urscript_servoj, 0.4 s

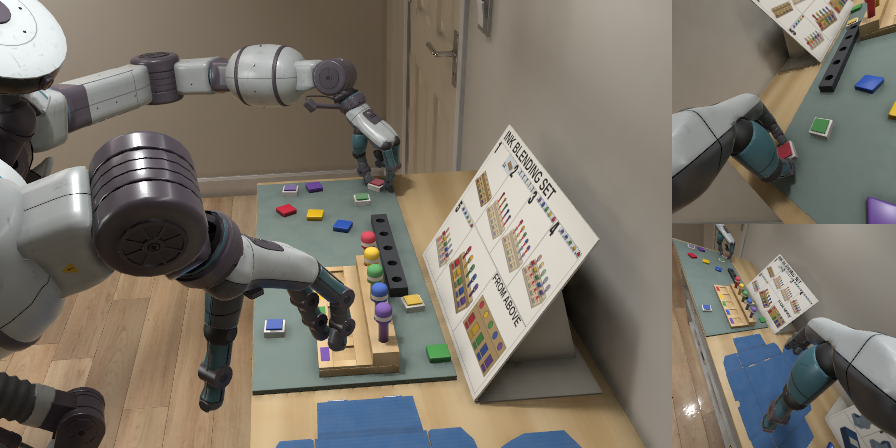R joints 88 112 -34 101 127 -74 -32, 499 -636 291, 0 0 -100, 87 50 0, 119, tips 21 -14 152, 30 130 154, 6 130 155. L joints 117 56 -78 89 97 -56 -19, 856 271 31, 4 -4 -100, -66 75 -5, 16, tips 21 -32 153, 23 -82 155, 8 -54 88. Torso joints 280. Base. Camera 443 -1235 763, 18 86 -48, 98 -22 -3
servoj([1.5374, 1.9582, -0.6004, 1.7591, 2.2145, -1.2999, -0.5586]) # right
rq_move(0) # right
set_thumb([0.021, -0.014, 0.152]) # right
set_index([0.030, 0.130, 0.154]) # right
set_middle([0.006, 0.130, 0.155]) # right
servoj([2.0459, 0.9699, -1.3667, 1.5468, 1.6966, -0.9734, -0.3391]) # left
rq_move(221) # left
set_thumb([0.021, -0.032, 0.153]) # left
set_index([0.023, -0.082, 0.155]) # left
set_middle([0.008, -0.054, 0.088]) # left
set_torso([0.280])
set_base([0.000, 0.000, 0.0000])

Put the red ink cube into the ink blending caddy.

servoj([1.5381, 1.9584, -0.6023, 1.7588, 2.2149, -1.2993, -0.5599]) # right
set_thumb([0.021, -0.013, 0.152]) # right
servoj([2.0826, 0.9710, -1.3762, 1.5668, 1.7012, -0.9871, -0.3096]) # left
rq_move(253) # left
set_thumb([0.021, -0.037, 0.152]) # left
set_index([0.023, -0.079, 0.154]) # left
set_middle([0.008, -0.054, 0.084]) # left
set_base([0.000, 0.000, 0.0001])
